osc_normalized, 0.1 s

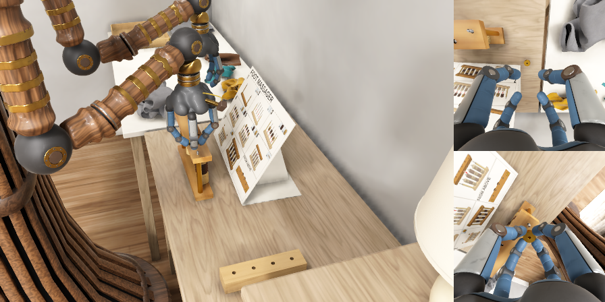R 424 -50 205, 0 0 -100, -99 15 0, 23, tips 0 -22 179, 22 0 178, -1 21 178, -21 0 179. L 539 321 213, 0 0 -100, -71 71 0, 59, tips 0 39 179, 39 1 179, 0 -39 179, -39 0 179. Base. Camera 256 -1028 836, 22 80 -56, 96 -27 -2

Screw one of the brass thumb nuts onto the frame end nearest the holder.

[0.001, -0.001, 0.003, 0.000, 0.000, 0.000, 0.91, 0.000, 0.000, 0.000, 0.000, 0.000, 0.000, 0.000, 0.000, 0.000, 0.000, 0.000, 0.000, 0.000, 0.000, 0.000, 0.000, 0.000, 0.000, 0.40, 0.000, 0.000, 0.000, 0.000, 0.000, 0.000, 0.000, 0.000, 0.000, 0.000, 0.000, 0.000, 0.000, 0.000, 0.000]
